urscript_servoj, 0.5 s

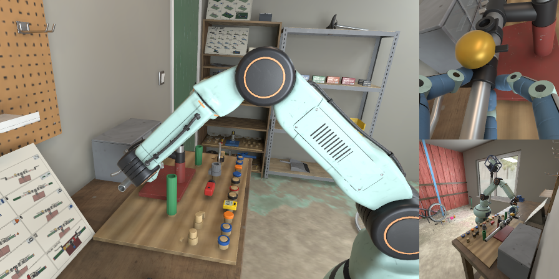R joints 3 34 94 -86 56 -86, 592 -233 1023, 30 -84 -45, -68 14 -72, 22, tips 0 -30 145, 10 9 144, -12 7 144. Torso joints 267. Base. Camera 263 505 1410, 16 -93 -34, -98 -18 5
servoj([0.0460, 0.5949, 1.6476, -1.4951, 0.9692, -1.5046])
rq_move(215)
set_thumb([0.000, -0.030, 0.145])
set_index([0.010, 0.009, 0.144])
set_middle([-0.012, 0.007, 0.144])
set_torso([0.267])
set_base([0.000, 0.000, 0.0000])

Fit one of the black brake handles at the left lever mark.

servoj([0.0422, 0.6003, 1.6424, -1.4932, 0.9809, -1.5014])
rq_move(202)
set_thumb([0.000, -0.035, 0.145])
set_index([0.014, 0.011, 0.145])
set_middle([-0.016, 0.010, 0.144])
set_base([0.000, 0.000, -0.0016])
